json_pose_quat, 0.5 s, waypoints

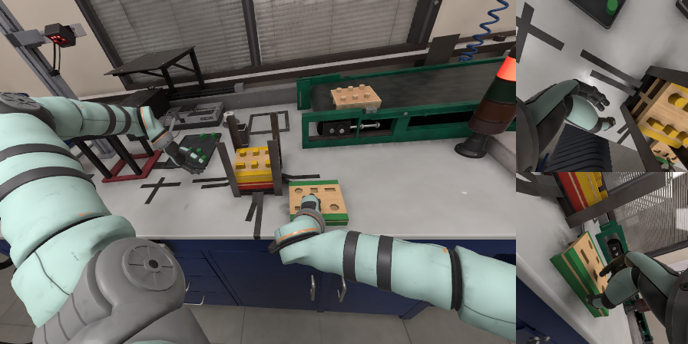R 462 234 42, 48 -9 -87, 72 60 34, 26, tips 13 13 104, 13 66 105, 5 36 62. L 348 586 121, 43 -81 -41, 20 -35 91, 21, tips 13 -23 104, 21 -56 105, 6 -56 105. Base. Head 46 33. Camera 168 67 498, 46 60 -66, 70 -70 -15
{"right": {"position": [0.462, 0.234, 0.042], "rotation": [0.243, 0.441, 0.861, 0.075], "gripper": 0.026, "thumb": [0.013, 0.013, 0.104], "index": [0.013, 0.066, 0.105], "middle": [0.005, 0.036, 0.062]}, "left": {"position": [0.348, 0.586, 0.121], "rotation": [0.530, 0.813, 0.205, 0.128], "gripper": 0.021, "thumb": [0.013, -0.023, 0.104], "index": [0.021, -0.056, 0.105], "middle": [0.006, -0.056, 0.105]}, "base": [0.000, 0.000, 0.000], "head": [0.796, 0.569]}

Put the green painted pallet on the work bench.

{"right": {"position": [0.463, 0.234, 0.029], "gripper": 0.023, "thumb": [0.013, 0.016, 0.104], "index": [0.013, 0.063, 0.105], "middle": [0.005, 0.037, 0.062]}, "left": {"position": [0.348, 0.587, 0.121]}, "base": [0.000, 0.000, -0.001], "head": [0.793, 0.569]}
